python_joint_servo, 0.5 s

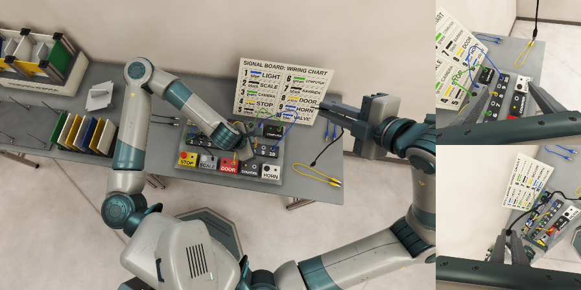R joints 108 40 -43 99 -74 95 -60, 550 -141 607, 41 63 -66, -55 -40 -73, 12. L joints 106 28 -91 131 -107 69 -116, 514 -33 254, 40 -41 -82, -72 -69 -1, 100. Torso joints 713. Base. Camera 150 -53 1157, 30 17 -94, 49 -87 0
right.servo_j([1.880, 0.691, -0.753, 1.734, -1.290, 1.661, -1.041])
right.gripper.move(0.012)
left.servo_j([1.843, 0.481, -1.581, 2.289, -1.861, 1.196, -2.026])
left.gripper.move(0.100)
torso.move(0.713)
base.move(0.000, 0.000, 0.000)

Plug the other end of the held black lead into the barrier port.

right.servo_j([1.842, 0.575, -0.711, 1.844, -1.343, 1.532, -1.212])
right.gripper.move(0.000)
left.servo_j([1.842, 0.480, -1.581, 2.288, -1.861, 1.196, -2.026])
